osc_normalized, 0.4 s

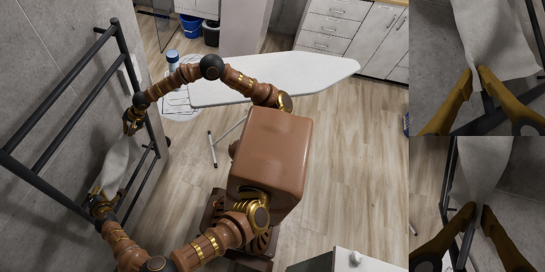R 625 10 1068, 39 24 -89, 92 0 40, 5. L 611 293 1056, 67 -51 -53, -62 0 -78, 5. Camera 103 487 2017, 18 -50 -85, -94 -33 0

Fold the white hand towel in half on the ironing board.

[-0.260, -0.098, 0.352, -0.101, -0.034, -0.042, 0.87, -0.203, -0.056, 0.403, -0.053, 0.367, -0.046, 0.88]
